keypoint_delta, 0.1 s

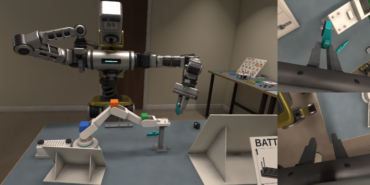R -309 186 1027, 0 100 0, 8 0 -100, 35. L 206 327 826, -28 95 -17, -79 -12 60, 15. Base. Camera 513, 1 28 96, 100 -4 0

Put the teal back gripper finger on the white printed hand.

R500500500 L498493491496495493478498523
